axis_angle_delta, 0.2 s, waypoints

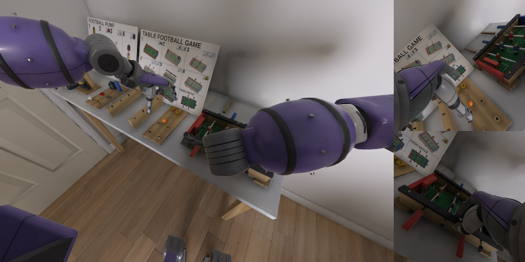R 415 -16 847, 5 0 -100, 96 -28 5, 11, tips 15 34 124, 23 60 126, 6 60 125, -10 43 56. L 527 242 911, 0 0 -100, -86 52 0, 96, tips 15 12 123, 23 -104 125, 6 -105 125, -10 -40 66. Base. Head 14 52. Camera 179 19 1237, 60 15 -78, 25 -97 0

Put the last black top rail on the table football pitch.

right position: -0.1 0.0 0.0; gripper: 1.3; thumb: 0.0 -0.2 0.0; index: 0.0 0.2 0.0; middle: 0.0 0.1 0.0; ring: 0.0 -0.1 0.0
left position: 0.0 0.0 0.0; thumb: 0.0 0.0 0.0; index: 0.0 -0.2 0.0; middle: 0.0 -0.1 0.0; ring: 0.0 0.0 -0.1
base: 0.0 0.0 0.0
